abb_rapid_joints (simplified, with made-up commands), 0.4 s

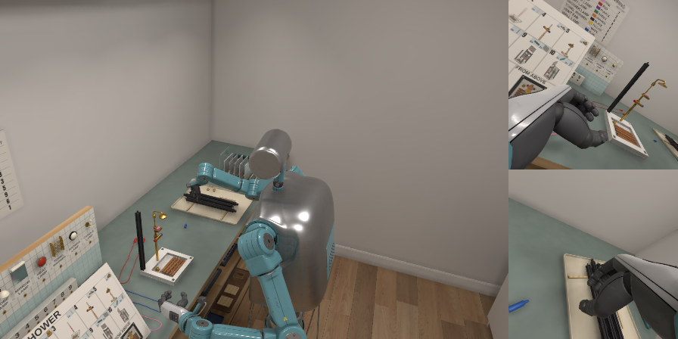R joints 55 29 -34 101 11 -113 65, 574 -289 129, -2 -4 -100, 73 -69 1, 30, tips 15 24 125, 21 69 125, 4 70 126. L joints -28 14 38 126 101 -53 11, 348 303 111, 36 -89 -26, -93 -38 0, 31, tips 15 -23 125, 21 -70 125, 4 -70 125. Torso joints 253. Base. Camera -190 1142 1125, 28 -85 -46, -94 -34 6
T_ROB_R: MoveAbsJ [55.4,28.7,-34.4,101.1,10.5,-113.1,65.5], v10, fine, tool0;
T_ROB_R: g_MoveTo 30.1;
T_ROB_R: Set_thumb [15.0,24.2,124.5];
T_ROB_R: Set_index [21.5,69.0,125.3];
T_ROB_R: Set_middle [3.6,69.7,125.8];
T_ROB_L: MoveAbsJ [-28.4,14.4,37.6,125.9,100.7,-53.2,11.0], v10, fine, tool0;
T_ROB_L: g_MoveTo 31.2;
T_ROB_L: Set_thumb [15.4,-23.3,124.7];
T_ROB_L: Set_index [20.9,-69.5,125.1];
T_ROB_L: Set_middle [4.3,-69.6,125.2];
Set_torso [253.3];
Set_base [0.0,0.0,0.0];

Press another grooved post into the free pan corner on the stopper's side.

T_ROB_R: MoveAbsJ [55.5,27.6,-30.7,90.8,5.9,-113.0,73.9], v150, fine, tool0;
T_ROB_R: g_MoveTo 29.9;
T_ROB_R: Set_thumb [14.4,23.8,124.6];
T_ROB_R: Set_middle [4.6,68.7,125.8];
T_ROB_L: g_MoveTo 31.1;
T_ROB_L: Set_thumb [15.6,-23.3,124.7];
T_ROB_L: Set_index [20.9,-69.8,125.2];
T_ROB_L: Set_middle [4.3,-69.3,124.8];
Set_base [0.2,-0.2,0.0];
